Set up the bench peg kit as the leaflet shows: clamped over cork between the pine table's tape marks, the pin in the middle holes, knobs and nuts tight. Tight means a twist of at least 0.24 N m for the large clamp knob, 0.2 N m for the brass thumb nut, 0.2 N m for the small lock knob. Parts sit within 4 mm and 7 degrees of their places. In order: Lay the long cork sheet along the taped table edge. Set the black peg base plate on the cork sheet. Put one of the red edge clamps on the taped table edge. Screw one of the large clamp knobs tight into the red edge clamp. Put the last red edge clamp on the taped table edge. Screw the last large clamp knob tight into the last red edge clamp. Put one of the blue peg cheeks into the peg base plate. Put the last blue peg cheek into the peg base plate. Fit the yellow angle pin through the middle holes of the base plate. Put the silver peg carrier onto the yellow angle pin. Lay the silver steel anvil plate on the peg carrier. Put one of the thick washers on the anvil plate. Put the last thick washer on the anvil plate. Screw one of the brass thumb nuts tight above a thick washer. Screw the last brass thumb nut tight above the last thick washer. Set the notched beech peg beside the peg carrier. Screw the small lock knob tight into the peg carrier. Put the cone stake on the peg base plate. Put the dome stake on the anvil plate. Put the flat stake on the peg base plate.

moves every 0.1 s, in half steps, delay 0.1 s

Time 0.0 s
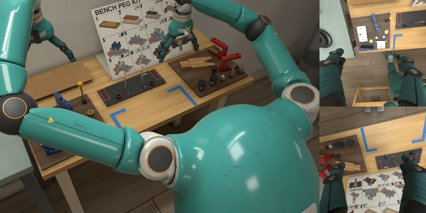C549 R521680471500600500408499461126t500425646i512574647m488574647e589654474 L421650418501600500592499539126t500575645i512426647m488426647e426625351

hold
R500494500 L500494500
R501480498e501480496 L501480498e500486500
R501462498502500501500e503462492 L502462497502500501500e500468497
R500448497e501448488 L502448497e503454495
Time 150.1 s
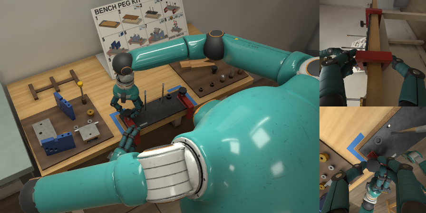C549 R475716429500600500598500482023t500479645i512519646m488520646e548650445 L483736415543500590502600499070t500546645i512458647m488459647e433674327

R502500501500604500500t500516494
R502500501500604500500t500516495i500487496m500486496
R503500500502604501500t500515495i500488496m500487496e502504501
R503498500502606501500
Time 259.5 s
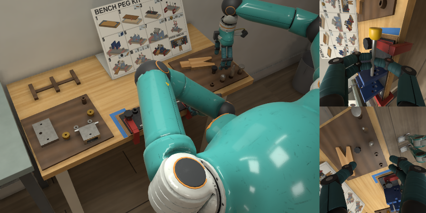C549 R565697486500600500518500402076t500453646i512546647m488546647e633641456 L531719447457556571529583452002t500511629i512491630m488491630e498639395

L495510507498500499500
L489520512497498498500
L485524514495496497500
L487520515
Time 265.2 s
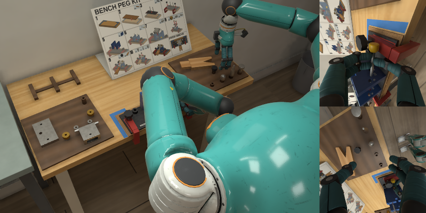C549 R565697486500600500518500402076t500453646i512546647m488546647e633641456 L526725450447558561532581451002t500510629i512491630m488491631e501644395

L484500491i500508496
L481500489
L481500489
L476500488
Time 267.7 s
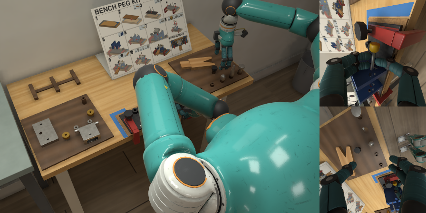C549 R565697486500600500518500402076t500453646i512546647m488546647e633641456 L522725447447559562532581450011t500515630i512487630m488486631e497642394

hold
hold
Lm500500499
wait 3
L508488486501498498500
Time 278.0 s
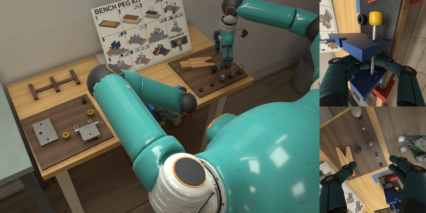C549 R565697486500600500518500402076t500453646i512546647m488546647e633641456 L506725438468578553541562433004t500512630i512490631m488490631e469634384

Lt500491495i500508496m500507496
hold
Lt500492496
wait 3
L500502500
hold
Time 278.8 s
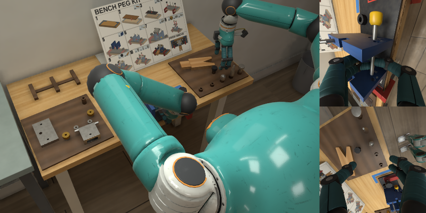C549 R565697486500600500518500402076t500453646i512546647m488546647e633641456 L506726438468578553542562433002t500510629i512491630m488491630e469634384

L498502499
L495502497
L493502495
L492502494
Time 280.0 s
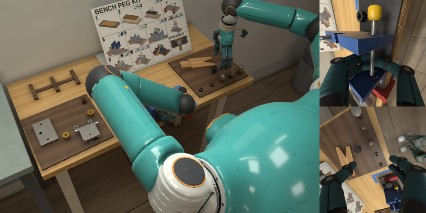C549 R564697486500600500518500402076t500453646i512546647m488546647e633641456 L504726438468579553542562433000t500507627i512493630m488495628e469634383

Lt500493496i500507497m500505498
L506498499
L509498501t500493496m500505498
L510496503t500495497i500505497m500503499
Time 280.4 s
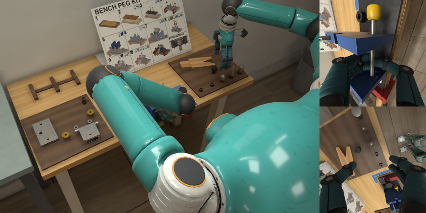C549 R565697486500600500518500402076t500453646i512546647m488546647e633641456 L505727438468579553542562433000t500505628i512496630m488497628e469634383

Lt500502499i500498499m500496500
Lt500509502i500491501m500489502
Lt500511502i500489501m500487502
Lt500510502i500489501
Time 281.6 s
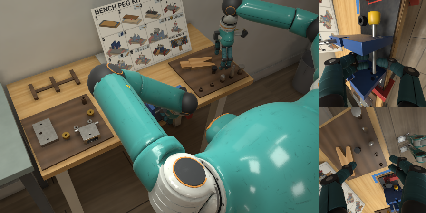C549 R565697486500600500518500402076t500453646i512546647m488546647e633641456 L507725438468579553542562433014t500516630i512485631m488485631e470634384

Lt500496500i500505500m500505500
Lt500501500i500505500m500505500
Lt500500499i500501499m500501499
Lt500496496i500503497m500503497
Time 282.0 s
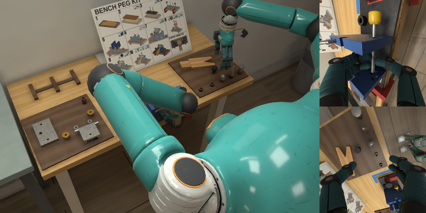C549 R565697486500600500518500402076t500453646i512546647m488546647e633641456 L507725438468579553542562433005t500512630i512490631m488490632e470634384

Lt500491494i500505496m500505496
Lt500491494i500506496m500506496
Li500507497m500507497
Lt500492496
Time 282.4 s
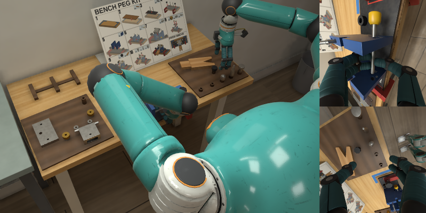C549 R565697486500600500518500402076t500453646i512546647m488546647e633641456 L507725438468578553542562433003t500511628i512491630m488491630e470634384

hold
Li500507496
hold
L496500499
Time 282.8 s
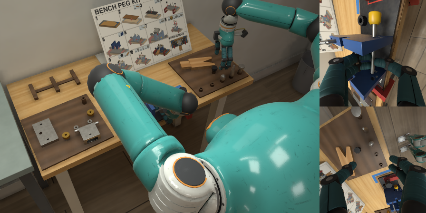C549 R565697486500600500518500402076t500453646i512546647m488546647e633641456 L507725438468578553542562433003t500511628i512491630m488491630e470634384

L493502500
L493502500
L494502498
L492500497
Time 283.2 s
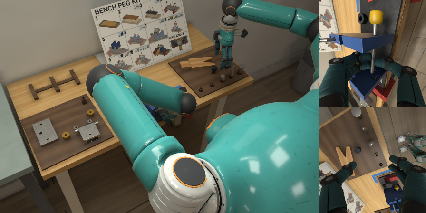C549 R565697486500600500518500402076t500453646i512546647m488546647e633641456 L505725438468578553541562433003t500511628i512491630m488491631e469634384

L489500495
L487500494
L487500494t500493496m500508495
L500500500
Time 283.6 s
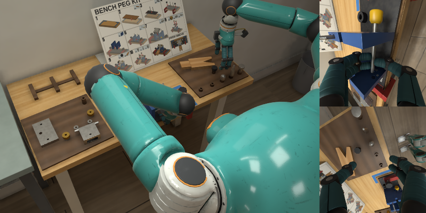C549 R565698486500600500518500402076t500453646i512546647m488546647e634641456 L505725437469578554541562433003t500511628i512491630m488491631e468633383

hold
hold
hold
hold
hold
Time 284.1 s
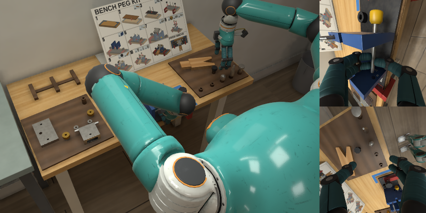C549 R565697486500600500518500402076t500453646i512546647m488546647e633641456 L505725438468578553541562433003t500511628i512491630m488491631e468633383

L502500501
L505500503t500495497i500505497m500506496
L505500503t500498499i500502499m500502499
L503500502t500501500i500499500m500499500
Lt500502500i500498500m500498500
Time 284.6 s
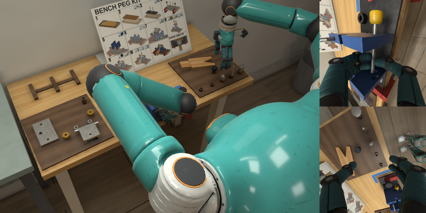C549 R565697486500600500518500402076t500453646i512546647m488546647e633641456 L505725438468578553541562433003t500511628i512491630m488491630e469634383

Lt500503500i500497500m500497500
Lt500504500i500496500m500496500
hold
Li500497500m500497500
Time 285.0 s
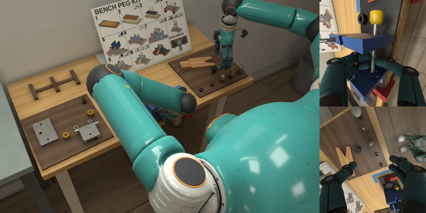C549 R565697486500600500518500402076t500453646i512546647m488546647e633641456 L506725438468578553541562433009t500514629i512488630m488488631e469634384

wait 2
Lt500500501
L502500501
L502502501t500495501i500504501m500505500
hold
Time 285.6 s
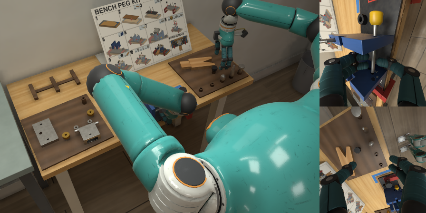C549 R565697486500600500518500402076t500453646i512546647m488546647e633641456 L506725438468578553541562433014t500516629i512485630m488485631e469634384

Lt500495500i500505500m500505500
Lt500496500i500506500m500505500
Lt500501500i500506500m500501500
Lt500499499i500501499m500502499
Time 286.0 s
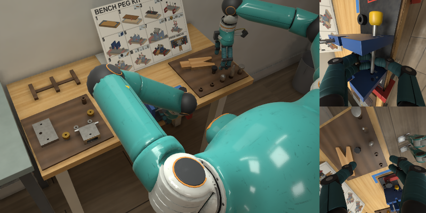C549 R565697486500600500518500402076t500453646i512546647m488546647e633641456 L506726438468578553541562433005t500512630i512490631m488490632e469634384

Lt500495496i500503497m500504497
Lt500491494i500505495m500507496
Lt500491494i500507496m500507496
Lt500491495i500508496m500508496
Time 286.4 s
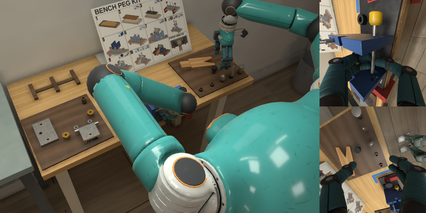C549 R565697486500600500518500402076t500453646i512546647m488546647e633641456 L506726438468579553542562433003t500511629i512491630m488491630e469634384

hold
Li500507496
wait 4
L498500499
hold
L495500497
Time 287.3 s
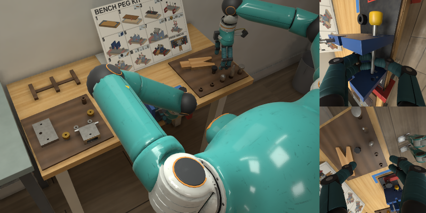C549 R565697486500600500518500402076t500453646i512546647m488546647e633641456 L506726438468578553541562433003t500511629i512491630m488491630e469634384

L493500495
L492500497
L491500496
L492500494
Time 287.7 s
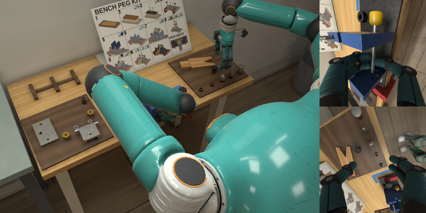C549 R565697486500600500518500402076t500453646i512546647m488546647e633641456 L504726438468578553541562433003t500511629i512491630m488491630e468634383

L493500495
hold
L498500499
hold
hold
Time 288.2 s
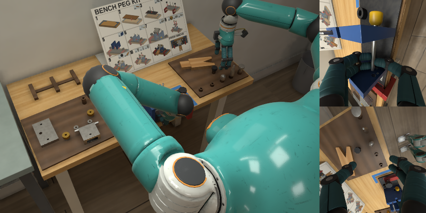C549 R565697486500600500518500402076t500453646i512546647m488546647e633641456 L503726437468578553541562433003t500511629i512491630m488491630e467633382

Lt500496498i500504498m500504499
Lt500501500i500501500m500501500
Lt500502500i500499500m500499500
Lt500503500i500497500m500497500
Lt500503499i500496499m500496499
Lt500503500i500496500m500495500
Lt500502500i500497500
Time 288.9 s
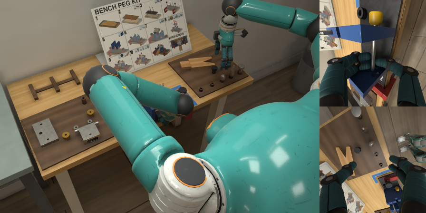C549 R565697486500600500518500402076t500453646i512546647m488546647e633641456 L503726437468579553541562433008t500514629i512488630m488489631e467633382

Lm500496500
Lm500497500
hold
L503500502m500498500
L513500506
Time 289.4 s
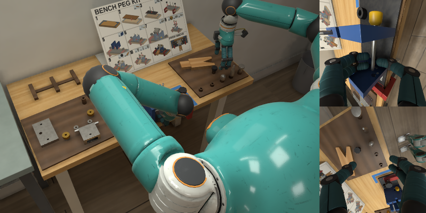C549 R565697486500600500518500402076t500453646i512546647m488546647e633641456 L503726437468578553541562433014t500516629i512486631m488485630e467633382

L517498507t500495500i500505500m500504500
hold
Li500505500
Lt500497500i500505500m500505500
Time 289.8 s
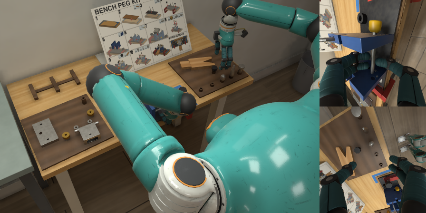C549 R565697486500600500518500402076t500453646i512546647m488546647e633641456 L505725438468578553541562433008t500513629i512489631m488486630e469634383

Lt500502500i500500499m500505500
Li500500499
L498502499t500499499i500502499m500500499
L495502497t500494497i500506498m500503498
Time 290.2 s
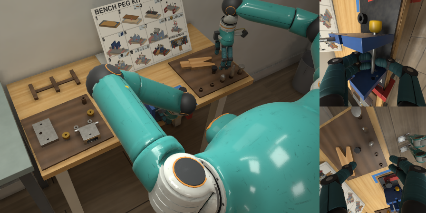C549 R565697486500600500518500402076t500453646i512546647m488546647e633641456 L505725438468578553541562433006t500513629i512490631m488490631e469634383

L493502495t500490495i500508496m500505496
L492500494i500509496m500507496
L493500495
hold
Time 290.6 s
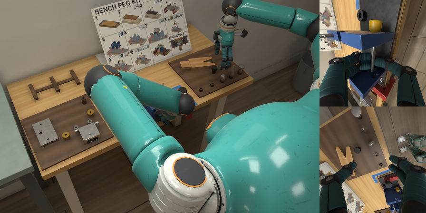C549 R565698486500600500518500402076t500453646i512546647m488546647e633641456 L504725437468579553542562433003t500511628i512491630m488491630e468634383

hold
Lt500494497i500507497m500505498
Lt500498499i500502499m500502499
Lt500501500i500499500m500499500
Lt500502500i500498500m500498500
Lt500503500i500497500m500497500
Lt500504500i500496500m500496500
Lt500506500i500493499m500494500
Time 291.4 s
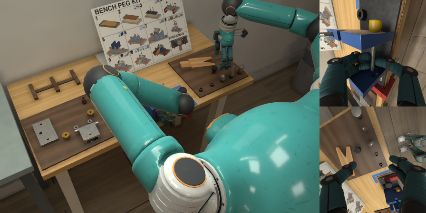C549 R565697486500600500518500402076t500453646i512546647m488546647e633641456 L504726437468579553542562433008t500513629i512488631m488488630e467634383

Lt500504500i500495499m500496500
Lm500497500
Li500499500
hold
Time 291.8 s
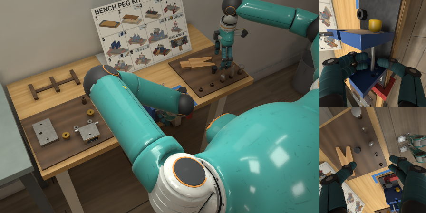C549 R565697486500600500518500402076t500453646i512546647m488546647e633641456 L504726437468578553541562433018t500518629i512483630m488483630e467634383

hold
hold
L509478484
L517454473501496496500t500504500i500496500m500496500
L515430476504476481500t500513501i500487500m500487500
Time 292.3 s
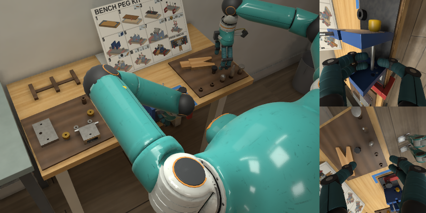C549 R565697486500600500518500402076t500453646i512546647m488546647e633641456 L504725436468579553542562433018t500518629i512483630m488483630e467632382

L505418486508454464500t500517506i500479509m500480509
L487406491509436453500t500519513i500479515m500479515
L470404491508424447500t500525514i500478513m500478513e448462449
L447422485508416444500t500520510i500486507e442472437
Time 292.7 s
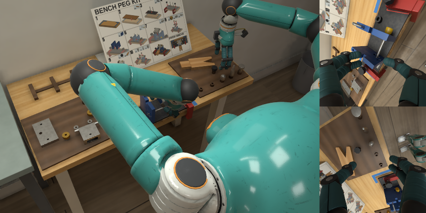C549 R565697486500600500518500402076t500453646i512546647m488546647e633641456 L506709432471582549567554449046t500531633i512468635m488469635e460625376

L427444478508412447500i500488503m500488503e436486428
L406462473506408450500e434498417
L393474468504408453500e439502410
L387486466501406457500t500501500e449502413
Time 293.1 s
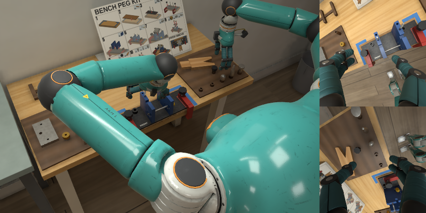C549 R565698486500600500518500402076t500453646i512546647m488546647e633641456 L493693428478590537598521508088t500554646i512449646m488449646e447621361

L388502465499404460500e460510422
L388514467497400463500e469514434
L390528469494400467500e477516447
L398538472492400473500
